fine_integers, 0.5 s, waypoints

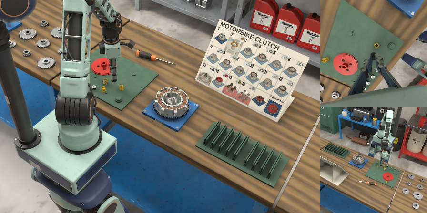R 429 180 970, 1 0 -100, -69 -73 0, 13. Base. Camera -550 -662 2113, 59 36 -72, 56 -83 5
42934,17957,97004,-29192,11595,-90,1256,0,0,0

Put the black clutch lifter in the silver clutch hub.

44320,8654,101464,-30463,7644,-20,0,2,-1,-1
